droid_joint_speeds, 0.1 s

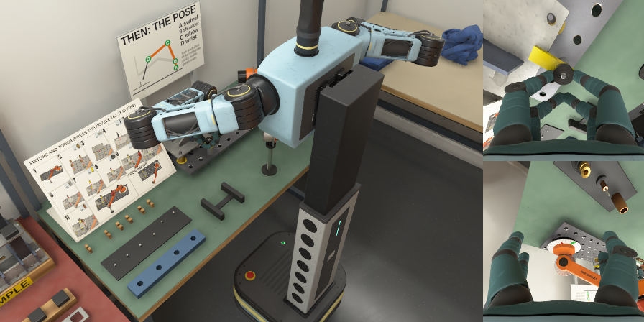R joints 97 144 -110 135 97 -62 -140, 251 -419 1041, 41 29 -87, -58 81 0, 112, tips 19 -66 131, 19 66 131, -19 66 131, -19 -66 131. L joints 73 48 -100 125 67 -79 113, 339 133 957, 0 0 -100, -84 -54 0, 22, tips 19 19 131, 19 -20 131, -19 -4 126, -19 6 126. Torso joints 824. Base. Camera -520 880 1987, 48 -52 -70, -74 -68 -1

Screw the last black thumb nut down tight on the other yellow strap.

[0.00, 0.00, 0.00, 0.00, 0.00, 0.00, 0.00, 0.00, 0.000, 0.000, 0.000, 0.000, 0.000, 0.000, 0.000, 0.000, 0.000, 0.000, 0.000, 0.000, 0.24, -0.04, -0.22, -0.12, 0.12, 0.18, -2.20, 0.94, 0.000, 0.000, 0.000, 0.000, 0.000, 0.000, 0.000, 0.000, 0.000, 0.000, 0.000, 0.000, 0.001, 0.000, 0.000, 0.00]
